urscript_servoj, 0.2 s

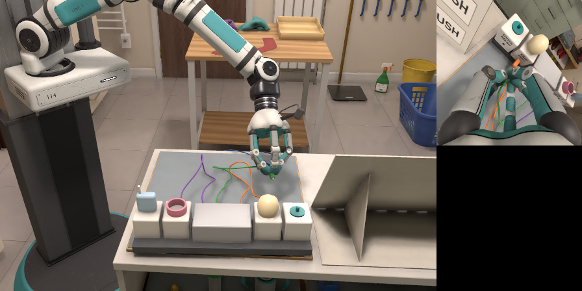R joints -32 55 73 121 -50 32, 761 240 970, 57 -43 -70, -72 -68 -17, 6, tips 0 -10 144, 9 -3 144, 5 8 143, -5 14 145, -12 -7 145. Torso joints 732. Base. Camera 1299 -414 1560, -64 56 -53, 67 75 0
servoj([-0.5546, 0.9671, 1.2668, 2.1116, -0.8812, 0.5503])
rq_move(245)
set_thumb([0.000, -0.010, 0.144])
set_index([0.009, -0.003, 0.144])
set_middle([0.005, 0.008, 0.143])
set_ring([-0.005, 0.014, 0.145])
set_little([-0.012, -0.007, 0.145])
set_torso([0.732])
set_base([0.000, 0.000, 0.0000])

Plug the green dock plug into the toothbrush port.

servoj([-0.5241, 1.1179, 1.0130, 2.2165, -0.9263, 0.4590])
rq_move(255)
set_thumb([0.000, -0.004, 0.141])
set_index([-0.001, 0.001, 0.138])
set_middle([0.001, 0.000, 0.137])
set_ring([-0.001, 0.000, 0.137])
set_little([0.001, 0.001, 0.137])
set_base([0.000, 0.000, 0.0002])
